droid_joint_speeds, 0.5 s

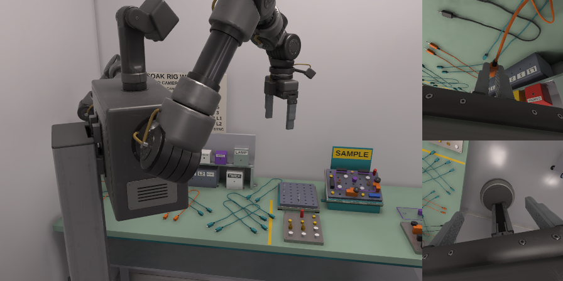R joints 153 -4 -135 101 -28 53 -160, 456 -28 559, 0 0 -100, 0 -100 0, 110. L joints 138 78 93 89 64 7 98, 83 719 190, 41 -3 -91, 7 100 0, 12. Torso joints 922. Base. Camera -119 -993 883, 33 88 -33, 94 -35 0

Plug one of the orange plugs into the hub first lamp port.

[0.00, 0.00, 0.00, 0.00, 0.00, 0.00, 0.00, 0.00, 0.14, 0.02, 0.24, 0.02, -0.47, -0.27, 0.62, 1.00, 0.000, 0.000, 0.000, 0.000]
